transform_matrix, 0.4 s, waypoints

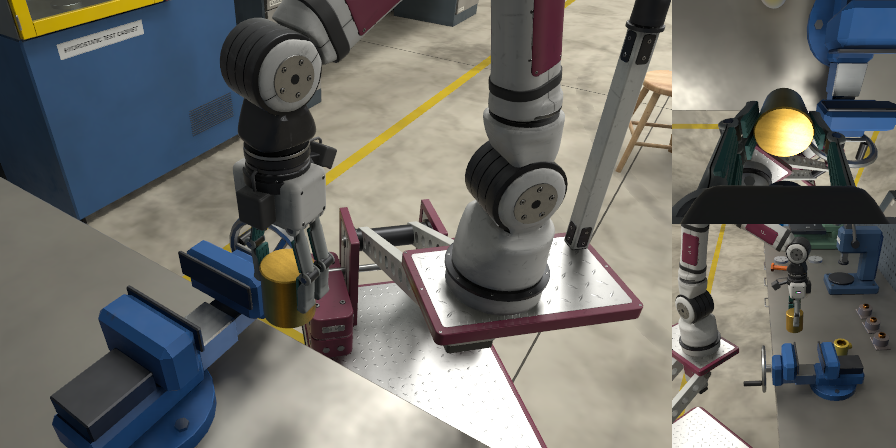R 477 -356 1068, 0 1 -100, -71 -71 0, 61. Camera 958 -385 1491, -80 14 -59, 17 98 0
matrix: 0.706 -0.708 0.000 0.477 -0.708 -0.706 0.006 -0.356 -0.005 -0.004 -1.000 1.068; gripper: 0.061

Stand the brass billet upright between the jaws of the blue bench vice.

matrix: 0.705 -0.709 0.000 0.406 -0.709 -0.705 0.001 -0.479 -0.001 0.000 -1.000 1.069; gripper: 0.051
